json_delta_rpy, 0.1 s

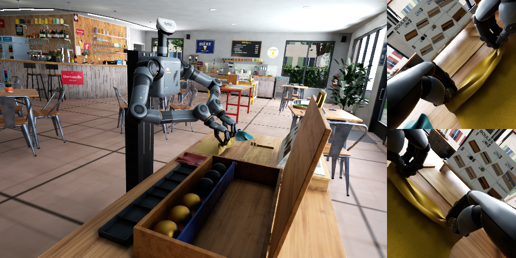R 529 -146 64, 15 0 -99, 97 18 15, 0, tips 17 51 118, 24 55 124, 6 56 124, -13 52 121. L 533 23 66, 15 0 -99, -96 23 -14, 0, tips 15 -53 118, 24 -54 123, 6 -57 124, -13 -52 121. Base. Camera 848 -1445 495, -34 90 -26, 93 37 6

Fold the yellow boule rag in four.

{"right": {"position": {"x": -5.3, "y": -1.3, "z": 1.1}, "rotation": {"roll": 0.0, "pitch": -0.6, "yaw": -0.4}}, "left": {"position": {"x": -6.2, "y": -0.2, "z": 0.3}, "rotation": {"roll": 0.1, "pitch": -1.0, "yaw": -0.3}}}
